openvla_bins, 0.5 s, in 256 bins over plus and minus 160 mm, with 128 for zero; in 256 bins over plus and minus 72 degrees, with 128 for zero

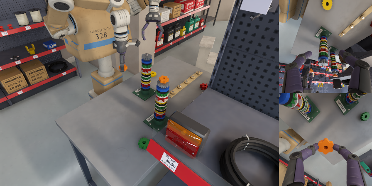R -84 -132 895, -1 76 65, 3 65 -76, 31, tips 0 -24 146, 0 24 146. L 76 -335 1089, -6 98 21, 99 7 -7, 74, tips 0 46 146, 0 -45 147. Base. Camera 754, 1 -76 -65

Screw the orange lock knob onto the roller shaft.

147 94 119 128 119 120 34 128 128 128 128 128 128 128 128 128 128 128 128 149 128 128 128 128 128 128 128 128 128
